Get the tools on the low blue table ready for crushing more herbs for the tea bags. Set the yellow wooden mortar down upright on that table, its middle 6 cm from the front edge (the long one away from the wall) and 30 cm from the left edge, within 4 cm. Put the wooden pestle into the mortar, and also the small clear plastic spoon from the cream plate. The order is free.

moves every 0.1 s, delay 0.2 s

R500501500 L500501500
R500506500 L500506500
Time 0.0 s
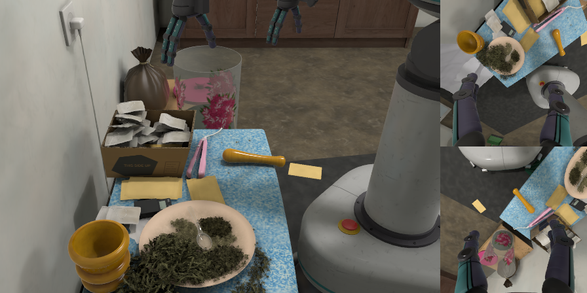C534 R538575477500600500431500428083t500450596i508549597m492549597e579498489 L490561416500600500569500573084t500550596i508451597m492451597e526477409

R500513500e500510500 L500513500e500509500
R500520500e500518500 L500520500e500518500
R500525500e500522500 L500525500e500522500
R500525500e500522500 L500525500e499522500
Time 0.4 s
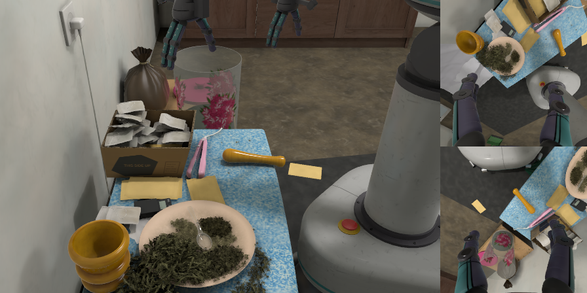C534 R537578477500600500431500427083t500450596i508549597m492549597e579500489 L490564416500600500569500573084t500550596i508451597m492451597e525478409

R500522500e500520500 L501522500e501520500
R500515500e501514500 L501515500e503514499
hold
hold
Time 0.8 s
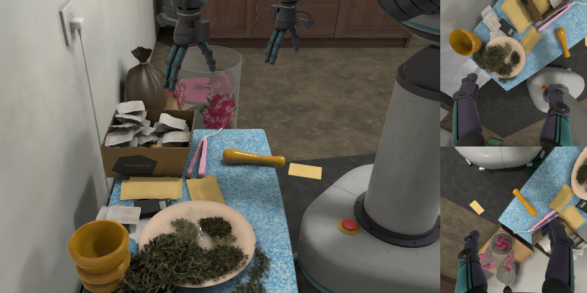C534 R537587477500600500431500427083t500450596i508549597m492549597e579509489 L490573417500600500569500573084t500550596i508451597m492451597e526488409

hold
hold
hold
R504503502 L498507497500502501500t500497500i500503500m500503500
R509503504 L495512494499504502500t500493500i500507500m500507500
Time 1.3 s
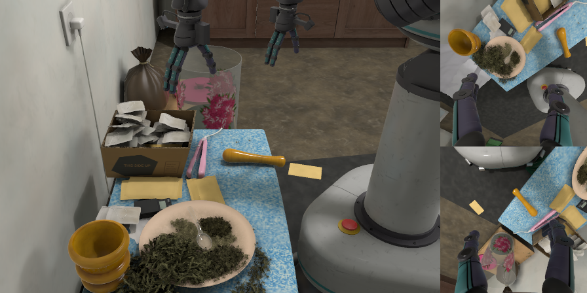C534 R537587477500600500431500427083t500450596i508549597m492549597e579510489 L490573416500600500569500573084t500550596i508451597m492451597e526489409

R515503507 L491520489498507504500t500490500i500510500m500510500
R520503511 L487526485497510506500t500489500i500510500m500510500
R526503515 L484532481496513507500t500490500i500511500m500511500
R530503517 L482537478496514508500t500492500i500511500m500511500
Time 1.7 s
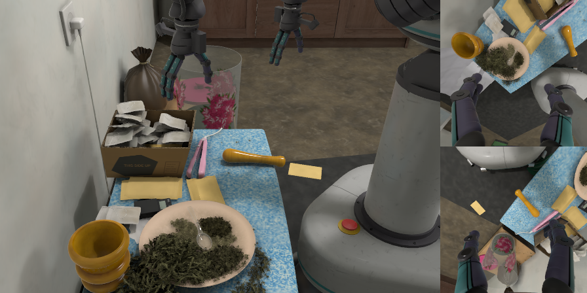C534 R541587479500600500431500427083t500450596i508549597m492549597e581508490 L488577414497600499573503568075t500544596i508457597m492457597e523491408

R531503517 L480539477496515509500t500494500i500511500m500511500
R531502517 L480538477496515509500t500495500i500504500m500504500
R531502517 L481538477495515509500t500495500i500505500m500505500
R531503517 L481538477495516509500t500498500i500501500m500501500
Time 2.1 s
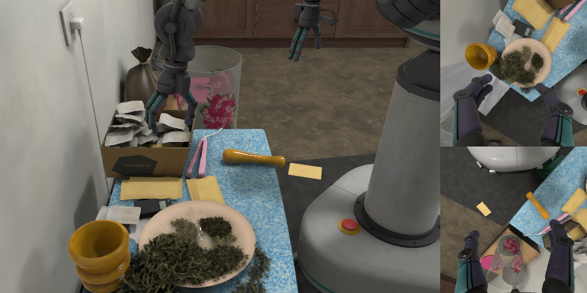C534 R553588486500600500431500427083t500450596i508549597m492549597e587502495 L480591405485599495584516552052t500533596i508470597m492470597e515502406

R531503517 L481538477496516509500t500494500i500510499m500510499
R531502517 L481539477496515508500t500502500i500501500m500501500
R531503517 L481540479497512507500t500499500
R531503517 L483539480497510506500t500496499i500501500m500501500
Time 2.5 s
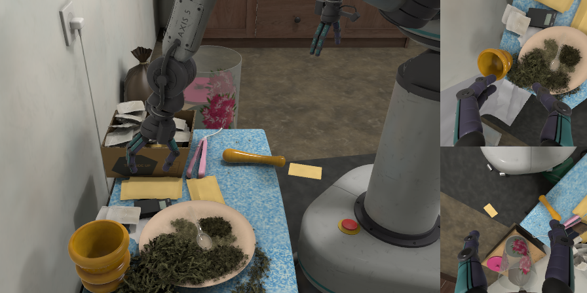C534 R566587493500600500431500428083t500450596i508549597m492549597e595498499 L472607395471595493591530530043t500529596i508474597m492474597e509516400

R528503516e519496510 L486535482498507504500t500497500i500499500m500499500
R524503514e517497510 L489530486499504503500t500498500
R517503510 L493523490
R511503506 L496516494
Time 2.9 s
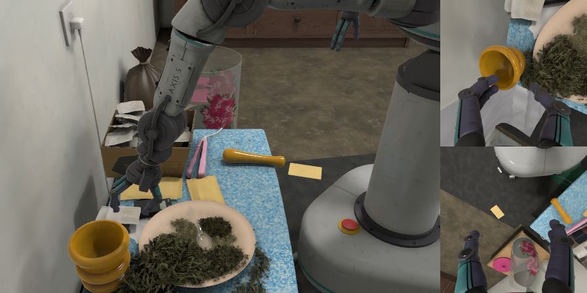C534 R579587501500600500431500427083t500450596i508549597m492549597e602495503 L464622386462592494591538514038t500526596i508476597m492476597e507534393

L498509497
hold
hold
hold
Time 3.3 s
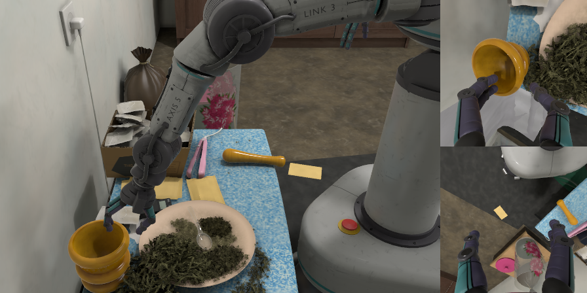C534 R584588503500600500431500427083t500450596i508549597m492549597e606494505 L462628383461592494591540513040t500526596i508475597m492475597e508542389

hold
L500503501
R500505501 L500505501
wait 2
L500504500
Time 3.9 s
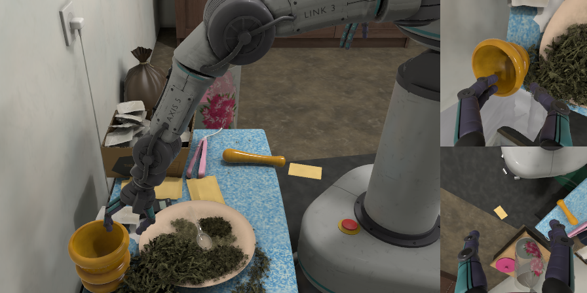C534 R584588504500600500431500427083t500450596i508549597m492549597e605494505 L462629383461592495591540513040t500526596i508475597m492475597e508543389

L499506500
L499509501500501500500t500498500i500502500m500502500
L498514501t500497500
L498518502t500491498i500507499m500507499
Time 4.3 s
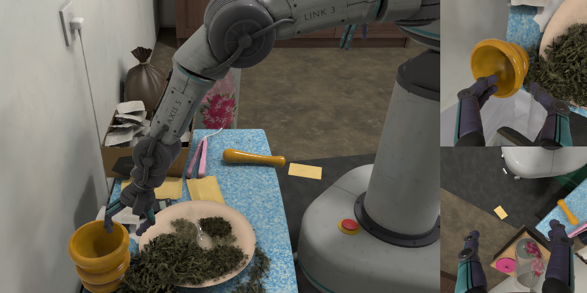C534 R584588504500600500431500427083t500450596i508549597m492549597e605494505 L462629384461592495591540513040t500526596i508475597m492475597e508544389

L498520501500501499500t500499500i500501500m500501500
L498520501t500496500i500503500m500503500
L498518500500500500500t500501500i500501500m500501500
L499516500i500501500m500501500
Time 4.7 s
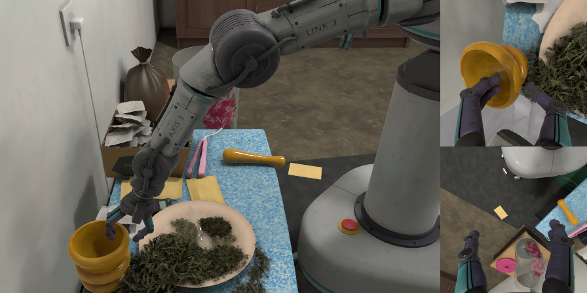C534 R584588504500600500431500427083t500450596i508549597m492549597e605494505 L461635384461592495591539512030t500520595i508479596m492479596e511552389

L500512499t500501500
L501508500
L500505500
hold
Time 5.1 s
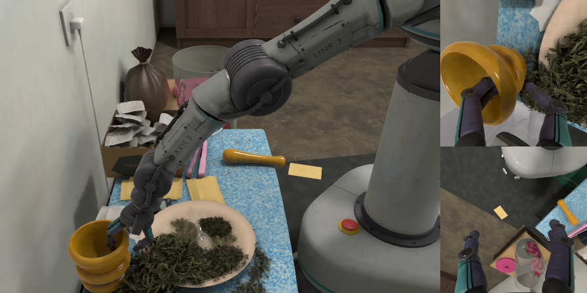C534 R584588504500600500431500427083t500450596i508549597m492549597e605494505 L460641384461592495591539512030t500521596i508480597m492480597e515562390

hold
Lt500498500i500502500m500502500
Lt500495500i500505500m500505500
hold
Lt500495500i500505500m500505500
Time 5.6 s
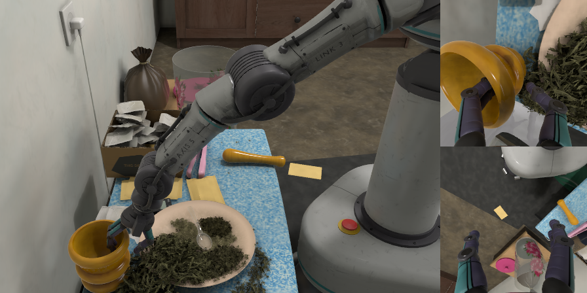C534 R584588504500600500431500427083t500450596i508549597m492549597e605494505 L460642384461592495591539512029t500520596i508481597m492481597e516563390

Lt500495500i500505500m500505500
Lt500495500i500505500m500505500
Lt500495500i500505500m500505500
Lt500495500i500500499m500505500
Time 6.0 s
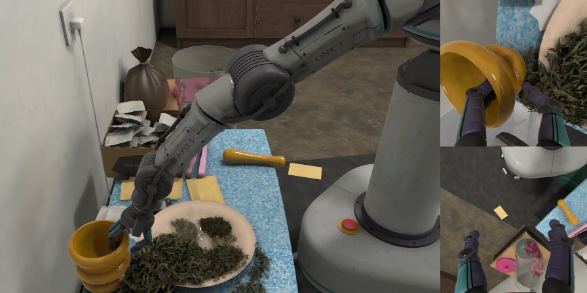C534 R584588504500600500431500427083t500450596i508549597m492549597e605494505 L460642384461592495591539512018t500515596i508486597m492486597e516563390

Lt500495500i500502499m500505499
R499501499 L494500499500499502500t500502499i500506498m500507498
L495497499t500504500i500503500m500501499
Lt500504500
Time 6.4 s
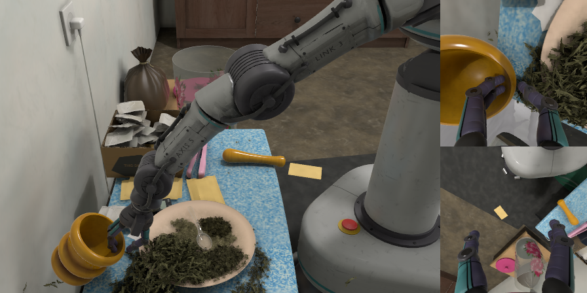C534 R584588504500600500431500427083t500450596i508549597m492549597e605494505 L460641384460592495591540512012t500510596i508485597m492488597e516563390

Lm500499500
hold
hold
hold
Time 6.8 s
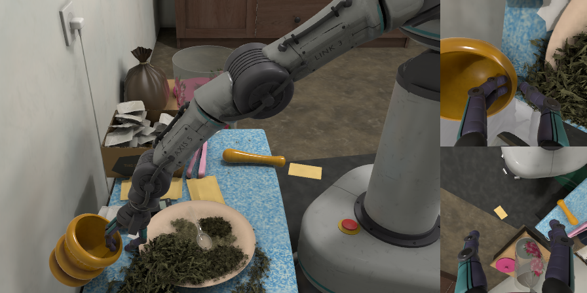C534 R584588504500600500431500427083t500450596i508549597m492549597e606494505 L458640384459591495590542512015t500514596i508487597m492488597e516563390

hold
hold
hold
hold
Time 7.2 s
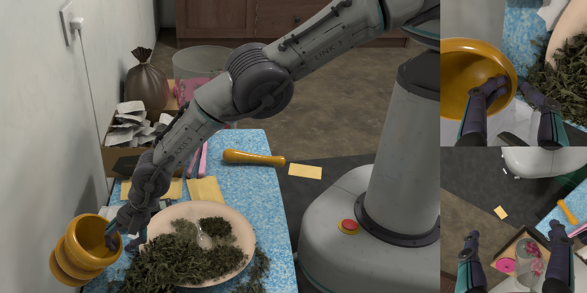C534 R584588504500600500431500427083t500450596i508549597m492549597e606494505 L458640384459591495590542512016t500514596i508487597m492487597e516563390

hold
hold
hold
hold
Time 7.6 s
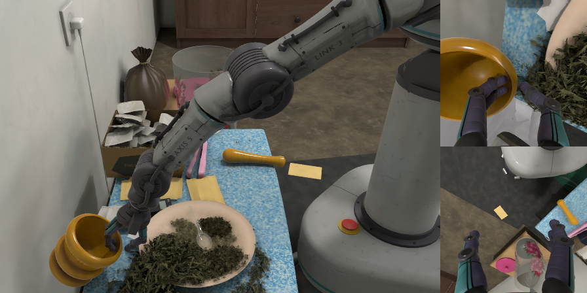C534 R584588504500600500431500427083t500450596i508549597m492549597e606494505 L458640384459591495590542512016t500514596i508487597m492487597e516563390

hold
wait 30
L501504500500500501500t500503500i500497500m500497500
L502505501500500502500
L502505500500501504500
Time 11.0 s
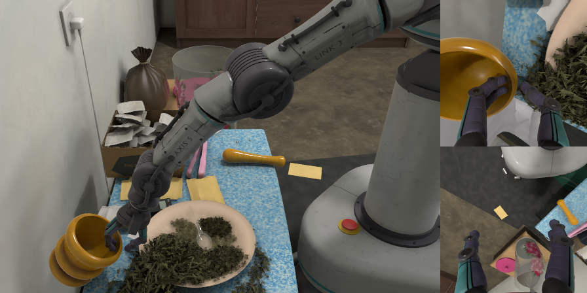C534 R584588504500600500431500427083t500450596i508549597m492549597e606494505 L458640384459591495590542512016t500514596i508487597m492487597e516563390

L500505500499500506500
L498506500499500508500
L498506500499500509500
L498507499499500510500
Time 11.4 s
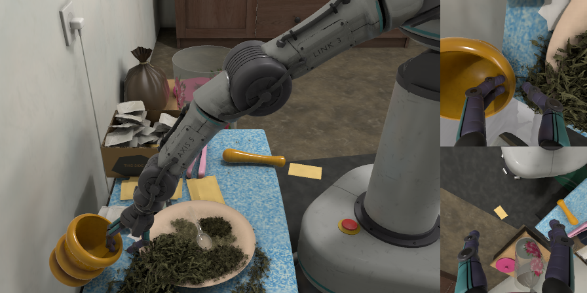C534 R584588504500600500431500427083t500450596i508549597m492549597e606494505 L459641384452588494587548511022t500517596i508484597m492484597e515562390

L498507500498500511500
L498506500498500511500
L497505500499500510500t500498500i500502500m500502500
L497505499499500509500t500495499i500504499m500504499
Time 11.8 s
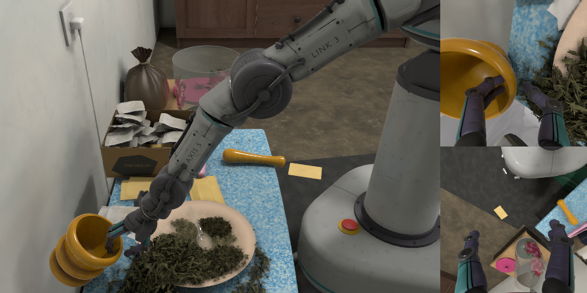C534 R584588504500600500431500427083t500450596i508549597m492549597e606494505 L458643384440579492579561510022t500517596i508484597m492484597e517565392

L497505500499500507500t500489496i500509497m500508497
L497503500499500505500t500484493i500513495m500512495
L498502500500500504500i500511496m500510496
L499502500t500488494i500511496m500509497
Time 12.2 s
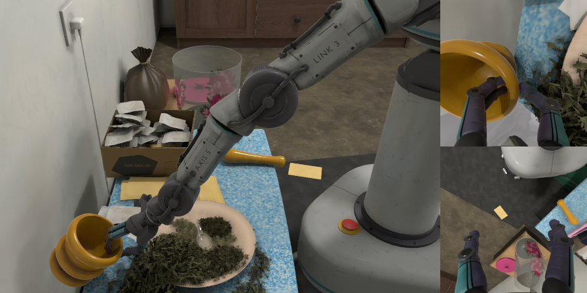C534 R584588504500600500431500427083t500450596i508549597m492549597e606494505 L456643384431571491571570509010t500510594i508489596m492489595e521570394

L499502500i500512496m500510497
Lt500488494
Li500512495m500511496
Lt500487494i500513495
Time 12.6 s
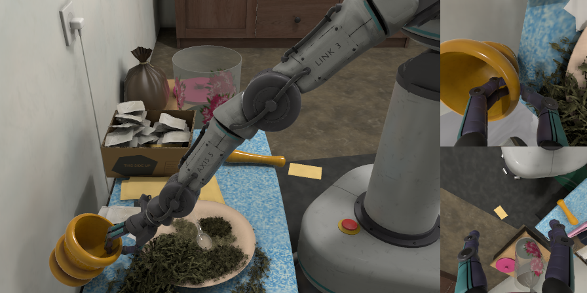C534 R584588504500600500431500427083t500450596i508549597m492549597e606494505 L455643384429569491569572509005t500507593i508491596m492492595e522572393

hold
hold
hold
L500501499t500481487i500518490m500516492
L500500499t500479485i500520489m500518490
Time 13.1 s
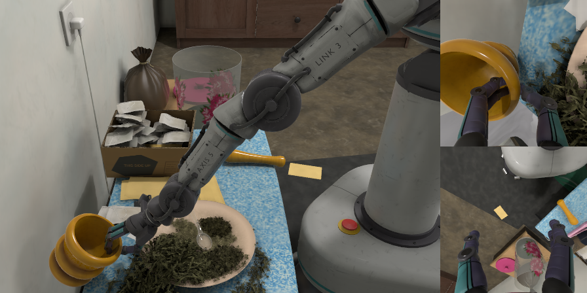C534 R584588504500600500431500427083t500450596i508549597m492549597e606494505 L455643384429569491569572509005t500507594i508491596m492492595e522572393

L500498500500500499500t500478485m500519490
L501495501t500484491i500515493m500514494
L502493501500500498500t500486492m500513494
L502492500500500497500m500515493
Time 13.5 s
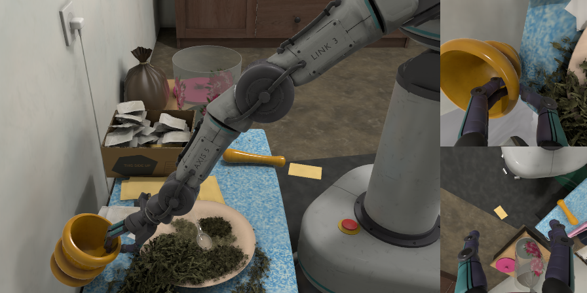C534 R584588504500600500431500427083t500450596i508549597m492549597e606494505 L455641383429570491569571509004t500506594i508491596m492492595e519568394

L503490500500500497500t500487493i500516492m500516492
L504487500501500496500t500489495i500518491m500517491
L505485500501500495500t500487493i500520488m500520488
L506485501501500495500t500485491i500522486m500522486
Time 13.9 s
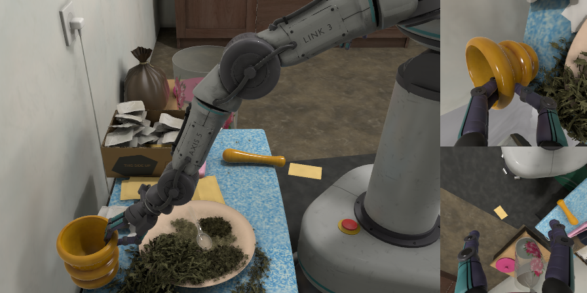C534 R584588504500600500431500427083t500450596i508549597m492549597e606494505 L457636384432573491573568509004t500505592i508490597m492490597e513559395

L508484501501500495500t500483489i500523485m500523485
L510482501501500494500
L510484501500500494500m500523485
L509488501500500495500t500483490
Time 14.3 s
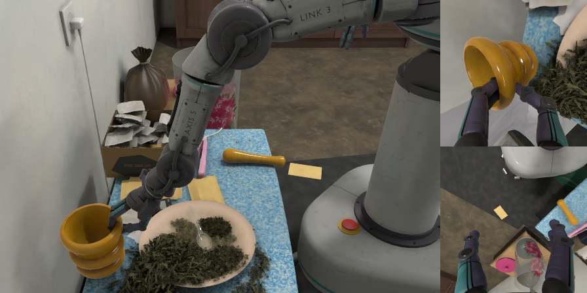C534 R584588504500600500431500427083t500450596i508549597m492549597e606494505 L461628384440580493579561511003t500505592i508490597m492491597e508543393

L506492501
L504495500500500499500
L502498500500500499500
hold
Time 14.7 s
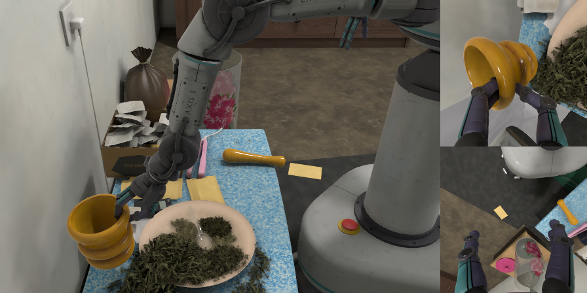C534 R584588504500600500431500427083t500450596i508549597m492549597e606494505 L463623384444582493582557511003t500505593i508490597m492491597e507537393

hold
Lt500484491i500523485m500524484
L501502501500500501500
L504501503
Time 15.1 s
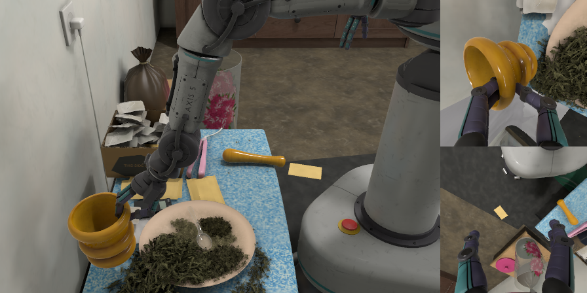C534 R584588504500600500431500427083t500450596i508549597m492549597e606494505 L464623384445583493582556511003t500505593i508490597m492491597e507536393

L509499507500502501500
L517497513500504502500
L524495519500505502500
L530495524499505502500
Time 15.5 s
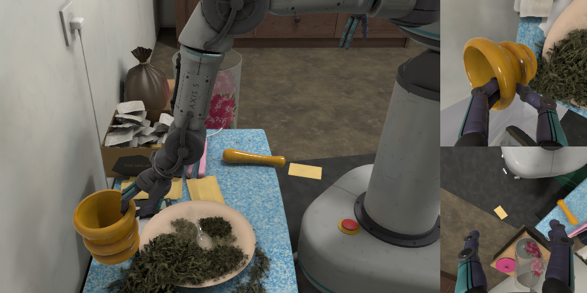C534 R584588504500600500431500427083t500450596i508549597m492549597e606494505 L466622387444583494582556509003t500505593i508491597m492491597e507535394

L535497528499507503500
L538500530499508503500
L540502531499508503500
L541504532499508503500
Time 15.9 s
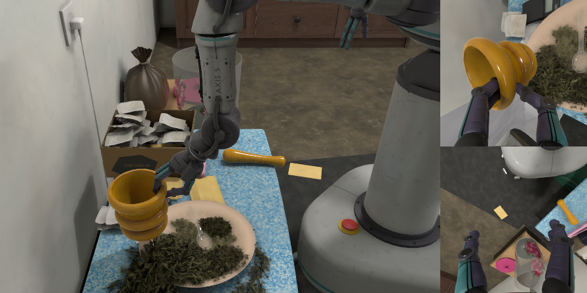C534 R584588504500600500431500427083t500450596i508549597m492549597e606494505 L480619397441581499581559501003t500505593i508491597m492491597e507530401

L541504532499508503500t500484492m500523483
L541504532499508502500
L542505532499508502500
L542505532500508503500
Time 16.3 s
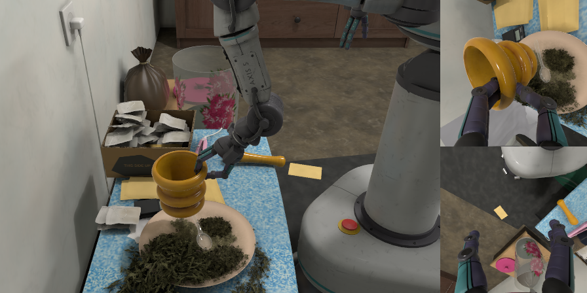C534 R584588504500600500431500427083t500450596i508549597m492549597e606494505 L497620411438578505578562491004t500506593i508491597m492492596e509533413

L541506532500507503500
L539508531499506503500
L538512530499506502500
L533517526500504501500t500482490
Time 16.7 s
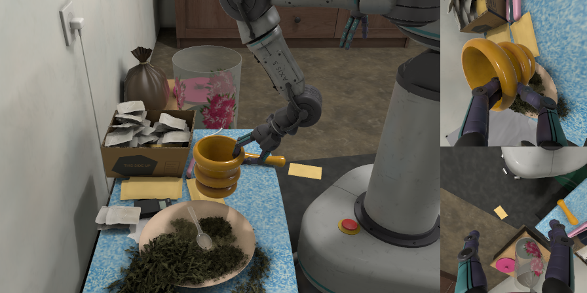C534 R584588504500600500431500427083t500450596i508549597m492549597e606494505 L515621425436576511574564481004t500507594i508491596m492492596e514540426

L528521521500503501500
L521525516
L515526511
L508524507
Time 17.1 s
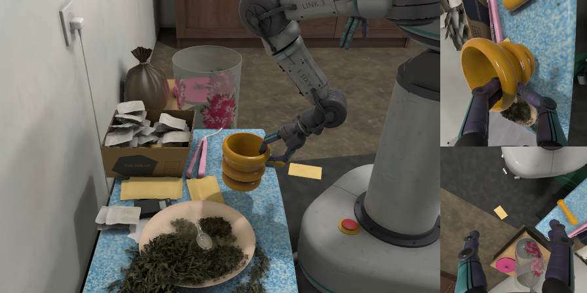C534 R584588504500600500431500427083t500450596i508549597m492549597e606494505 L528628436436575514572565477004t500507594i508492596m492492596e524549436

L504521503
L502517501
L501512500
L500508500
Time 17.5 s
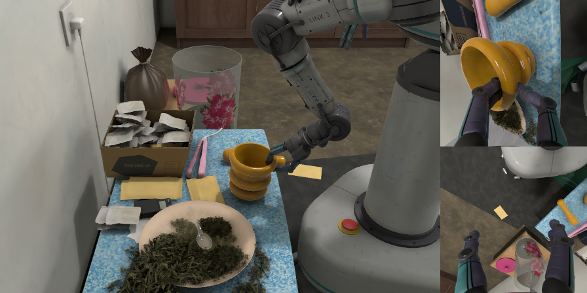C534 R584588504500600500431500427083t500450596i508549597m492549597e606494505 L532637438436576514572565477004t500507594i508492596m492492596e529558437

L500506500
Lt500484492
hold
hold
L500501500i500523484
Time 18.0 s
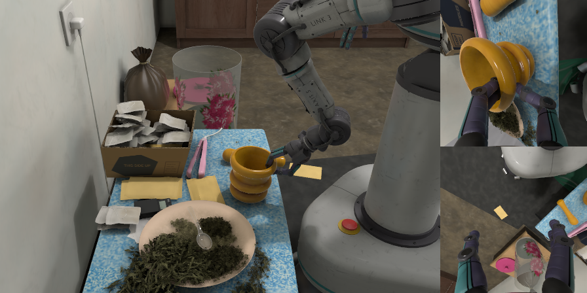C534 R584588504500600500431500427083t500450596i508549597m492549597e605494505 L532639438436575514572566477003t500505593i508491596m492491596e530560436

hold
hold
hold
L500501500
hold
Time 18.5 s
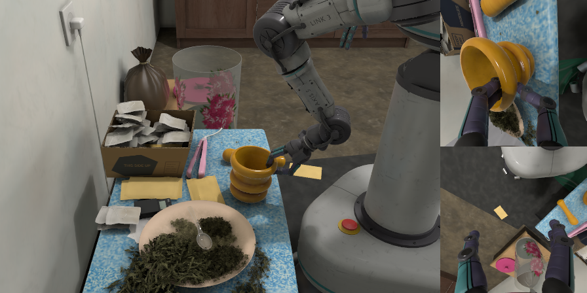C534 R584588504500600500431500427083t500450596i508549597m492549597e606494505 L532638439436575514572565477004t500506594i508491596m492492596e530559437

Lt500482490i500522485
hold
hold
Lt500490496i500512494m500512494
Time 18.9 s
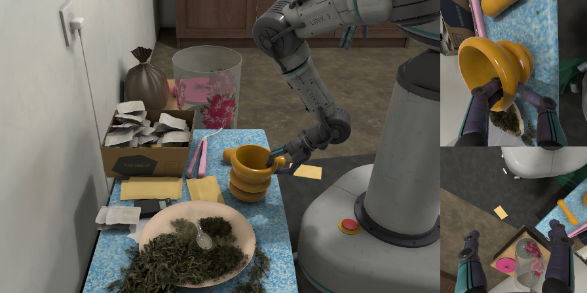C534 R584588504500600500431500427083t500450596i508549597m492549597e606494505 L532638439436576514572565477004t500507595i508492596m492493595e530559437

Lt500501500i500501500m500501500
Li500499500m500499500
Lt500501500
Lt500501500i500500499m500500499
